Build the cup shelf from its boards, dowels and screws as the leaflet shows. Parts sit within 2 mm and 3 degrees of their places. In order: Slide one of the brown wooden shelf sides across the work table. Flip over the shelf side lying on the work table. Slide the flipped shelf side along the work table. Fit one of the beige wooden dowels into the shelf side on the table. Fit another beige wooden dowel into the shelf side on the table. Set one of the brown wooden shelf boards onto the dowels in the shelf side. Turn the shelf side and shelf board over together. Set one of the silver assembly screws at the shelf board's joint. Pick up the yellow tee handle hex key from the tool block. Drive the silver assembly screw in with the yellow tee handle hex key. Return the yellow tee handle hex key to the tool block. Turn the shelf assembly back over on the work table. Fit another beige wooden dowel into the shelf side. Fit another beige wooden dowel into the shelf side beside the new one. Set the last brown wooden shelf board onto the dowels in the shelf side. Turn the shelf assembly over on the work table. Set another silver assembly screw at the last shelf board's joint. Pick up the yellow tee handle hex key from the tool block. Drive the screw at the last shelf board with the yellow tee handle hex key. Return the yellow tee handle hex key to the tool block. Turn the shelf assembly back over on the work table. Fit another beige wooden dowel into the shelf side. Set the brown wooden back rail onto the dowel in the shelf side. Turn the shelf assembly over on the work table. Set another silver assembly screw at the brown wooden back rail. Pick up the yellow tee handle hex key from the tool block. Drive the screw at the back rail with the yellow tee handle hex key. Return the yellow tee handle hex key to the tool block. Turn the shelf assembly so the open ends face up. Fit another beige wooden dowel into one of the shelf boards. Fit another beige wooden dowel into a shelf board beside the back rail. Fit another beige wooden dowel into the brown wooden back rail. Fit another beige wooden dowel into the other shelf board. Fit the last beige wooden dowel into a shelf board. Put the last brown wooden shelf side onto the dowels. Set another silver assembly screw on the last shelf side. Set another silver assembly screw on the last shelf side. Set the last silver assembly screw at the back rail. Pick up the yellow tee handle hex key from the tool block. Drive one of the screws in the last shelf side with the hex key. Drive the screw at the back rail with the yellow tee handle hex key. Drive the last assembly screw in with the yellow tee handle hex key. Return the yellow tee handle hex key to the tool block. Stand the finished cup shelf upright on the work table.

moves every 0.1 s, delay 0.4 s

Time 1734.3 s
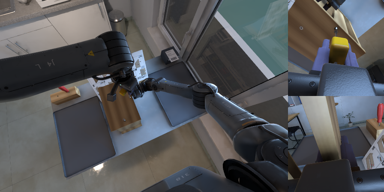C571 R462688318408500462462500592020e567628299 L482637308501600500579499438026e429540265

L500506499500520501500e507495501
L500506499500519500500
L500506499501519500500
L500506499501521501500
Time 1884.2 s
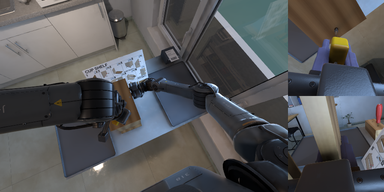C571 R462687319407499463463500593020e567628299 L477637278500600500589500454026e414535255

L499505500
hold
hold
hold
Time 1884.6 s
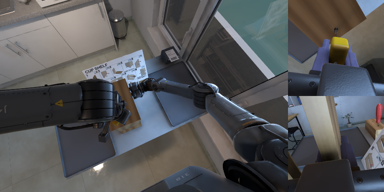C571 R462688319407499463463500593020e567628299 L477638277500600501589500454026e414536255

L500504499
L500505499500504501500
L500506499500521500500
L500506499499540500500e504496501
L501506499500549500500
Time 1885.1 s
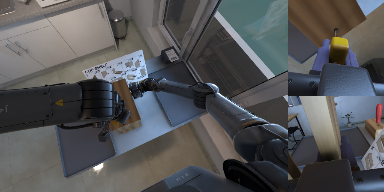C571 R462688319407499463463500593020e567628299 L477638278501600500589500454026e414536256

L501507499500550500500
L501506499500539500500e506495502
L501506499501526500500
L501506499501521500500
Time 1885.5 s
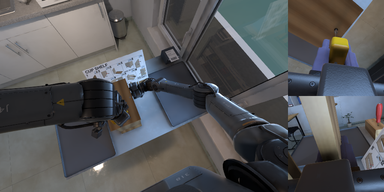C571 R462688319407499463463500593020e567628299 L477638278500600499565499424026e414535256

L501506499500520500500
L501506499500519500500
L501506499501519499500
L501506499501520499500
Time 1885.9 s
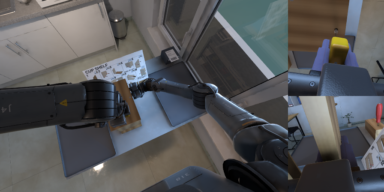C571 R462688319407499463463500593020e567629299 L477639278500600499522499402026e417533256

L501506499500520500500e504498501
L501506499500520500500
L500506499500520499500
L500506499500519499500
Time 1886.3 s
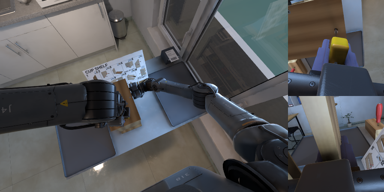C571 R462688319407499463463500593020e567629299 L477639278500600499497499400026e417532255

L501506499500521500500
L501506499501534500500e506495501
L500506499501547499500
L500506499500552499500
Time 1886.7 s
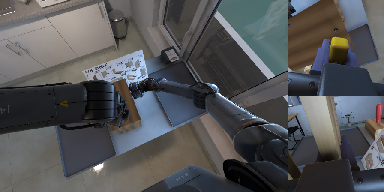C571 R462688319407499463463500593020e567628299 L477639278500600499472499404026e418530255

L501506499500552500500e509493500
L501506499501553500500
L500506499500553499500
L500506499500553499500e508493500
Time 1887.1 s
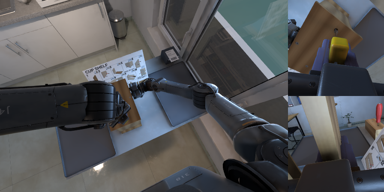C571 R462688319407499463463500593020e567629299 L477639277500600499427500431026e419528254

L500507498501553500500
L500507498501553500500
L500506499500553500500e510495500
L500506499500553500500
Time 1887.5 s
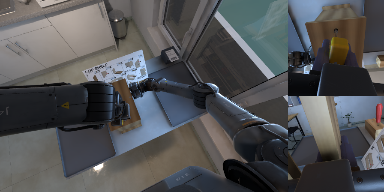C571 R462688319407499463463500593020e567628299 L477639277500600499400500500026e422524253

L501506499500553500500
L501506499500553500500e512494501
L501506499500553500500
L500506499500553499500e512494500
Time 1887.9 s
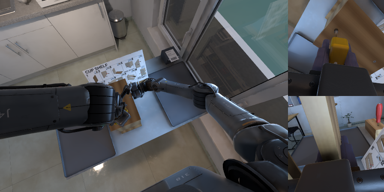C571 R462688319407499463463500593020e567628299 L477639277499600500428500569026e426520252

L500506499500553499500
L500506499500553500500
L501506499500553501500
L500506499500553500500e515495500
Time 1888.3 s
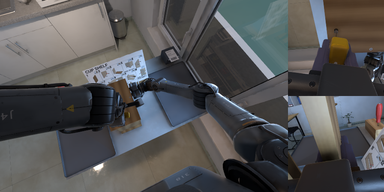C571 R462688319407499463463500593020e567628299 L477639277499600500495500600026e430516251

L500506499500550500500
L500506499500532500500
hold
L500506498500505501500
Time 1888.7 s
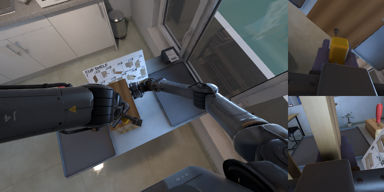C571 R462688319407499463463500593020e567629299 L476639277500600500566500576026e434513250

hold
hold
L500503499500501500500
L500500499500500500500
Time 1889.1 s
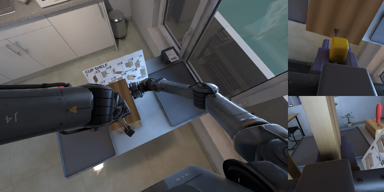C571 R462688319407499463463500593020e567628299 L476639277500600500587500548026e437511249

L500497499
L500495499499496500500
L500496499499477500500
L500499499500457500500
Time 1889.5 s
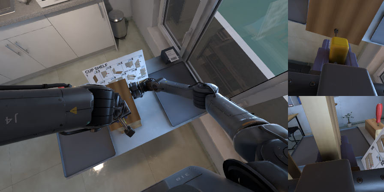C571 R462688319407499463463500593020e567628299 L476639277500600501587499549026e437510249

L500500500500449500500e491506503
L501500500500448500500
L501500500500447500500
L500500500500447500500
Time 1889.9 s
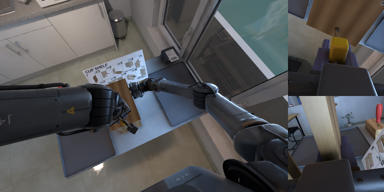C571 R462688319407499463463500593020e567628299 L476638277500600500573500568026e435510248

L500500500500448500500e493507503
L501500500500448500500
L501500500500447501500
L500500500500447501500
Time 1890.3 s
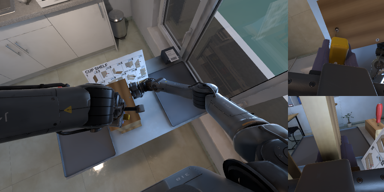C571 R462688319407499463463500593020e567629299 L477638277500600500500500600026e430514250

L500500500500447500500e493508502
L501500500500447500500
L501500500500447500500
L500500500500447500500e493509502
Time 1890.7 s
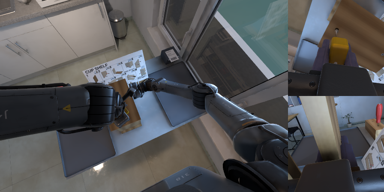C571 R462688319407499463463500593020e567629299 L477638277499600500428500569026e427518251

L500500501500448500500
L501500501500448501500
L501500500500447501500e495508503
L500500500500447500500
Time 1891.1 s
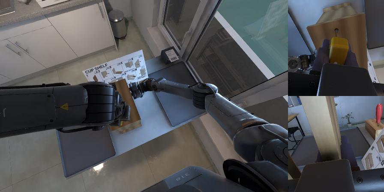C571 R462688319407499463463500593020e567629299 L477638277500600499400500494026e423522253

L499500500500447500500e493508502
L500500501500447500500
L500500501500447500500
L499500500500447501500e496508501
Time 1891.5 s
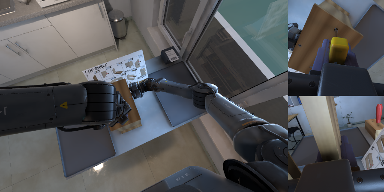C571 R462688319407499463463500593020e567629299 L477637277500600499435499424026e420526254

L499499500500447501500
L500500500500448500500e495508501
L500500500500448500500
L500500500500451500500
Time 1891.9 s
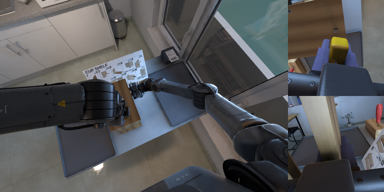C571 R462688319407499463463500593020e567629299 L477638277500600499512499401026e417531255

L499500500500469500500e497504501
hold
hold
L501500500500500500500
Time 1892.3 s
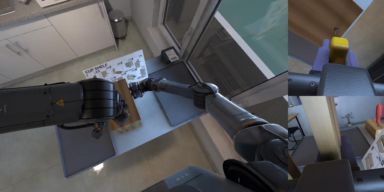C571 R462688319407499463463500593020e567628299 L477637277500600500580500440026e415534255

hold
L500500500
hold
hold
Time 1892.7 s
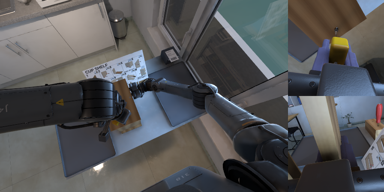C571 R462688319407499463463500593020e567629299 L477638277500600500589500455026e414536256

hold
hold
hold
hold
hold
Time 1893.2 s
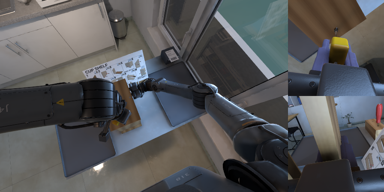C571 R462688319407499463463500593020e567629299 L477638278500600500589500455026e414536256

hold
hold
hold
hold
hold
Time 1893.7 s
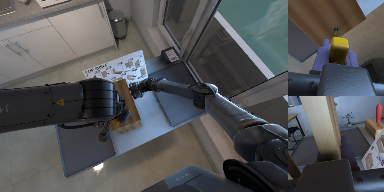C571 R462688319407499463463500593020e567629299 L477638277500600500589500455026e414536256

hold
hold
hold
hold
L500500500500502500500
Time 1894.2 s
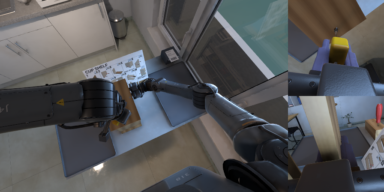C571 R462688319407499463463500593020e567629299 L477638278500600500589500455026e414536256

L500501500500504500500
L500502500
L500502500
L500502500
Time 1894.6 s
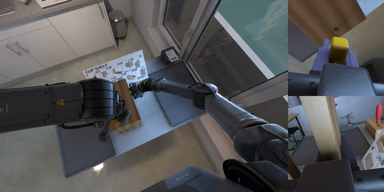C571 R462688319407499463463500593020e567629299 L477638277500600500589500455026e414536256

L499503500
L499503500
L500503500
hold
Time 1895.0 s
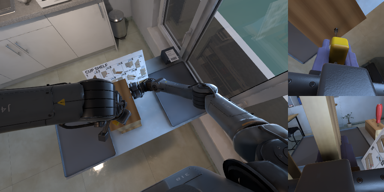C571 R462688319407499463463500593020e567629299 L477639278500600500588500452026e414536256

hold
L499504500
L500505500500504500500
L500506500501523500500
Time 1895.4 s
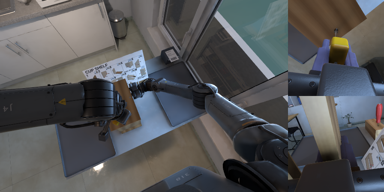C571 R462688319407499463463500593020e567629299 L477639278500600499588499452026e414537256

L500506499501543500500e506494500
L500506499501553500500
L501506499501553500500
L501506499501542501500
L500506500501528500500e506496501
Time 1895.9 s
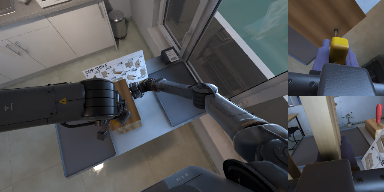C571 R462688319407499463463500593020e567629299 L477639278500600499580499440026e414537256

L500506500501522500500
L500506499501521500500
L500506499501521500500
L500506500501521500500
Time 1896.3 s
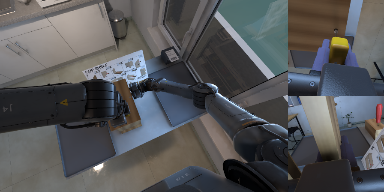C571 R462688319407499463463500593020e567629299 L477639278500600499524499403026e417533256

L500506500500521500500
L500506500500521500500
L500506499501521500500
L500505499501521500500e504497500
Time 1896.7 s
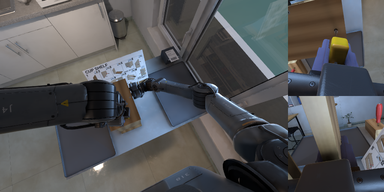C571 R462688319407499463463500593020e567629299 L477639278500600499496499400026e418531255

L500505500501521500500
L500505500501524500500
L500505499501536500500e506495501
L500505499501549500500
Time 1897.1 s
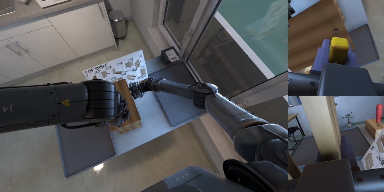C571 R462688319407499463463500593020e567629299 L477639278500600499470499405026e418530255

L500505499500555500500e508492500
L500505499500557500500
L500505499500557500500e509492499
L500505499500557499500
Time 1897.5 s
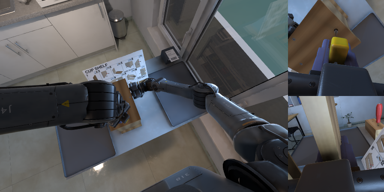C571 R462688319407499463463500593020e567628299 L477639278500600499437499422026e420527255

L500506499500556499500e509492499
L500506499501556500500
L501506499501557500500
L500506499500557500500e511493500
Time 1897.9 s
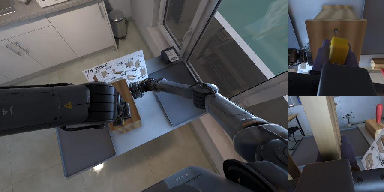C571 R462688319407499463463500593020e567629299 L477639277499600499400499491026e423523254

L500506500500557499500
L500506499500557499500e511493500
L500506499500557500500
L500506499500557500500
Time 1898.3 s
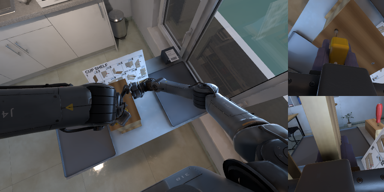C571 R462688319407499463463500593020e567629299 L477639277499600500425499566026e427519252

L500506500500557500500e514494499
L500506500500556500500
L500506500500556500500
L500506500501553500500e515495501
